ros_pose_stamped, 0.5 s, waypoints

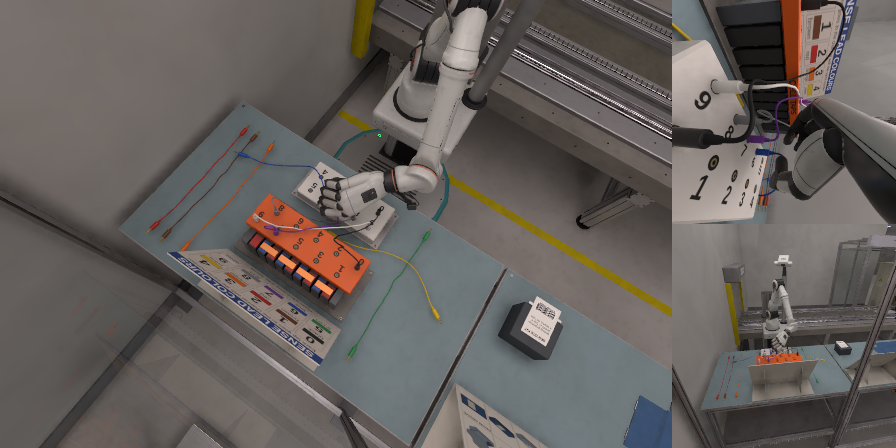R 528 -65 101, -4 -80 -60, 98 -16 15, 13, tips 24 43 155, 24 91 157, 9 62 105, -14 57 93, -31 55 84. Base. Camera 942 165 1113, -32 -14 -94, -54 84 5
pose: {position: {x: 0.5280, y: -0.0655, z: 0.1013}, orientation: {x: 0.704, y: 0.553, z: -0.293, w: 0.335}}
gripper: {position: 0.0126}
thumb: {thumb_x: 0.0245, thumb_y: 0.0427, thumb_z: 0.1547}
index: {index_x: 0.0244, index_y: 0.0913, index_z: 0.1566}
middle: {middle_x: 0.0089, middle_y: 0.0619, middle_z: 0.1050}
ring: {ring_x: -0.0140, ring_y: 0.0572, ring_z: 0.0933}
little: {little_x: -0.0306, little_y: 0.0551, little_z: 0.0843}
base: {forward: 0.0000, left: 0.0000, turn_left: 0.000}

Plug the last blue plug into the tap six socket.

pose: {position: {x: 0.5227, y: -0.1202, z: 0.1038}, orientation: {x: 0.869, y: 0.382, z: -0.180, w: 0.260}}
gripper: {position: 0.0125}
thumb: {thumb_x: 0.0245, thumb_y: 0.0428, thumb_z: 0.1547}
index: {index_x: 0.0247, index_y: 0.0917, index_z: 0.1563}
middle: {middle_x: 0.0089, middle_y: 0.0621, middle_z: 0.1053}
ring: {ring_x: -0.0141, ring_y: 0.0572, ring_z: 0.0935}
little: {little_x: -0.0303, little_y: 0.0551, little_z: 0.0843}
